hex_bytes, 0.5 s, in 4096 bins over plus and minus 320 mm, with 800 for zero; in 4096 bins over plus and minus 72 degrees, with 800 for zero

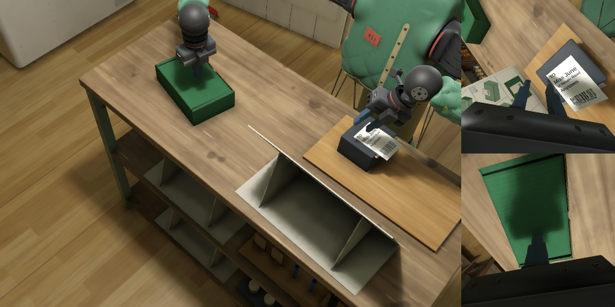R -93 1106 1088, 0 100 1, 83 0 56, 0. L 366 1061 857, -46 88 12, 86 48 -20, 32. Camera 1218, 0 81 58, 100 -1 0

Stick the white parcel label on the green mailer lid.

6478047FE801804801FFF755A7B6DC89998FA99A74
